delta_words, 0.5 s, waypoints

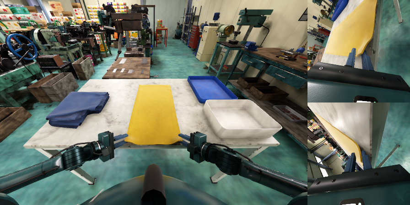R 139 472 281, -50 51 70, 0 81 -59, 19. L -143 471 280, 64 45 62, 1 81 -59, 19. Base. Head 0 40. Camera 500, 0 64 77, 100 0 0

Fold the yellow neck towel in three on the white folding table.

R right 31 up 6 near 23 open 14 L left 31 up 5 near 23 ccw 1 tipleft 1 open 14 B500500500 E501500
